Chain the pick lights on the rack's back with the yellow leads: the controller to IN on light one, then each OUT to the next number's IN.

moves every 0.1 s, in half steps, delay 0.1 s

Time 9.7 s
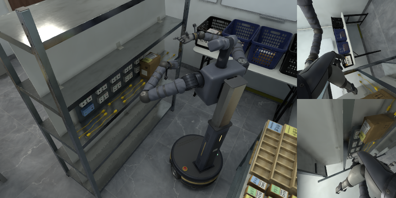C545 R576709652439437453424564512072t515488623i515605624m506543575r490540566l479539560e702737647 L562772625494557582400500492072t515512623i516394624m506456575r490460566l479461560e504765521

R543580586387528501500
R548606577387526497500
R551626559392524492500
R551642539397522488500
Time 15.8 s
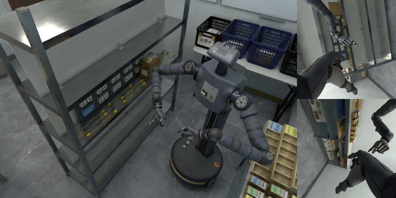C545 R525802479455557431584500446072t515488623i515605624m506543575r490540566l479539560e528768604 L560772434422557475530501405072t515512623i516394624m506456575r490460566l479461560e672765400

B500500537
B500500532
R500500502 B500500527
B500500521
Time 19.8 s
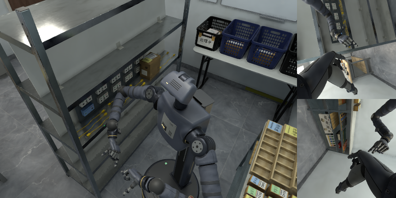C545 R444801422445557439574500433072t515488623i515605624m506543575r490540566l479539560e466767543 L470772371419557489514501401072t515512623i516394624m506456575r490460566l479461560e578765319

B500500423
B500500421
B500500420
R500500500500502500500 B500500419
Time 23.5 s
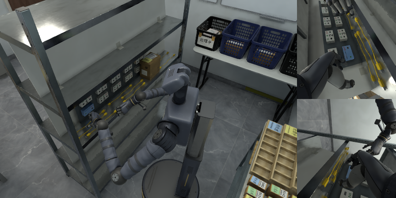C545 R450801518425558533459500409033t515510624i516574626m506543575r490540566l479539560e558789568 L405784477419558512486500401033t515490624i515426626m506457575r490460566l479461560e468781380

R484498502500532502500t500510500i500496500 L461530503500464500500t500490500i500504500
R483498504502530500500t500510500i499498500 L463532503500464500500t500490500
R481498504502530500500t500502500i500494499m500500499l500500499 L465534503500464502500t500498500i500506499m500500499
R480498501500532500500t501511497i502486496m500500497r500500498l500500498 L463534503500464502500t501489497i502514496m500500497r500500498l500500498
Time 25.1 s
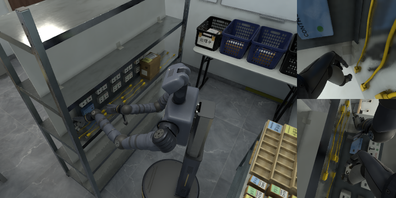C545 R436799523482557580403500477012t515527624i515566625m506543575r490540566l479539559e529801532 L372810478449558436578501438012t515473624i515434625m506457575r490460566l479461560e468777433

hold
hold
hold
L500518498498500498500e493494495
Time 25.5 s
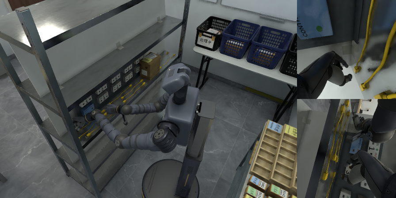C545 R437799523482557580403500478012t515527624i515566625m506543575r490540566l479539559e529801532 L373810478449557436579501438012t515473624i515434625m506457575r490460566l479461560e468777433

L503534496e491492495
L503534496e494494497
L502528498e496498501
L500516500
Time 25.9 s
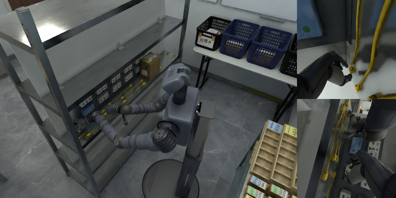C545 R437799522481557580403500477012t515527624i515566625m506543575r490540566l479539559e529801532 L373816478450557435579500438012t515473624i515434625m506457575r490460566l479461560e467775432

hold
hold
hold
Lt500495500i500504500
hold
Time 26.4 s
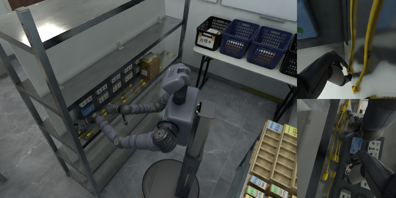C545 R437799522481557580403500477012t515527624i515566625m506543575r490540566l479539559e529801532 L373817478449557436579500438012t514472624i515435625m506457575r490460566l479461560e467775432

Li501505500
Lt501496500i501506500
L500498498t501496500i501506500
L500488498t500496500i501507499
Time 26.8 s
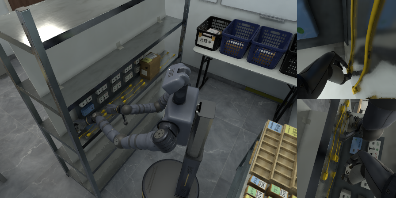C545 R437799523481557580403500477012t515527624i515566625m506543575r490540566l479539559e529801532 L373817478449557436579500438004t515467624i515439626m506457575r490460566l479461560e467775432

R496502501500502500500 L504476499500508500500t500500499i500503499e486502470
R487506504500504500500e485492504 L514466498500522500500t500494498i501507498m500500499r500500499l500500499e485514433
R479508505500506500500e479486507 L523470493500532500500t501488496i502512496m500500497r500500497l501500497e491524416
R477510505502508500500e477486505 L523480491500536500500t501485495i502514495
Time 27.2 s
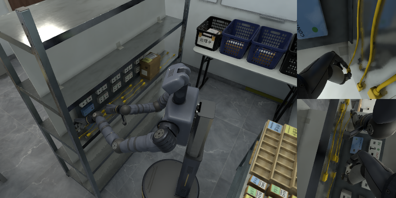C545 R435800523483557580402500480012t515527624i515566625m506543575r490540566l479539559e527801532 L375812478443557442571500430003t515467624i516441626m506457574r490460566l479461559e465777425

R477512507500508500500e478488501 L521488493498538500500m500500497r500500497
R477512507500508500500 L521494495500538500500t502486496m500500497r500500497l501500498e507520434
R477512507500508500500 L521496495500536500500m500500497l500500498e508516437
R479512505500508500500 L521496493500536498500m500500497r500500497l500500498
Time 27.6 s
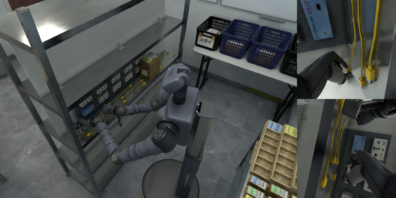C545 R429803525489557581401500487012t515527624i515566625m506543575r490540566l479539559e522798531 L380809477427557462546500411002t515466624i516441625m506456570r490460561l479461555e465782405

R479510505500508500500 L521496493500536498500m500500497r500500497l500500498
R477510507500508500500 L519498492500536500500
R477510509500508500500 L519498492500536500500m500500497r500499498l500499498
R477510509500506500500 L519496494500538500500
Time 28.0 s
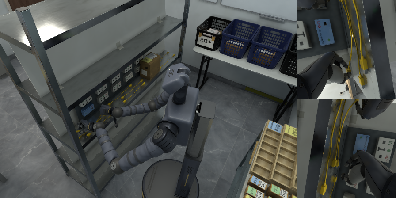C545 R425805526494557582400501493012t515527624i515566625m506543575r490540566l479539559e518796529 L384809476420557481523499403002t515466624i516441625m506456567r490460559l479461553e465781394

R477510509500506500500 L519496494500538500500m500500497r500499498l500499498
R477510507500508502500 L521496493500536498500
R477510507500508502500 L521496493500536498500
R477512507500508500500 L519496494502538500500m500499498r499499499l500499499
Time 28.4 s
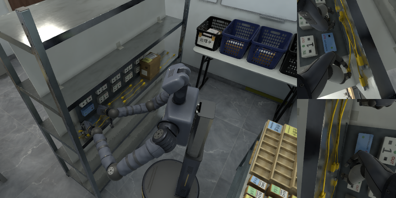C545 R420808528499557582400500498012t515527624i515566625m506543575r490540566l479539559e514794526 L388808476418557503495499400002t515466624i516441625m507456564r491459557l478459551e463775382

R483508506500506500500 L513498494502528500500
R492502503 L503498494500512498500
Lr500498500
hold
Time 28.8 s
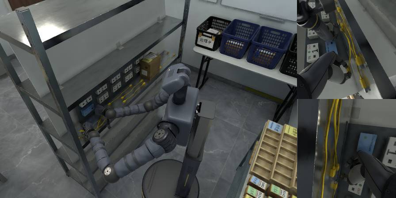C545 R417809529502557582400500502012t515527624i515566625m506543575r490540566l479539559e511792524 L390808476420557517479500402003t515466624i516441625m507455562r490458556l478459551e460766375

hold
hold
R496520499500514500500e483486492
R492538501500526500500e466474481
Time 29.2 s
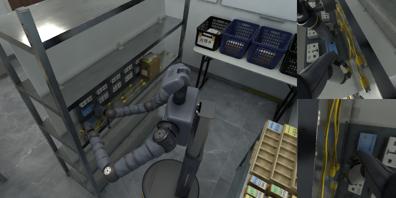C545 R417811529505557582400500506012t515527624i515566625m506543575r490540566l479539559e510791523 L391808476420557517479500402003t515466624i516441625m507455562r490457556l478459551e460765375

R492534501500518500500e473478488
R496526499e490492499
R500516500e500498502
Rt504499501
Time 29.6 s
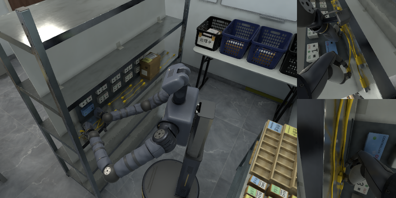C545 R415816529512557582401500514011t511528624i515566625m506543575r490540566l479539559e506788522 L390808475420558517479500402003t515466624i516441625m507455562r490457556l478459551e460765375

R504506503t506499501
Rt507498501
Rt506503501i501496500
Rt504504501i500495500
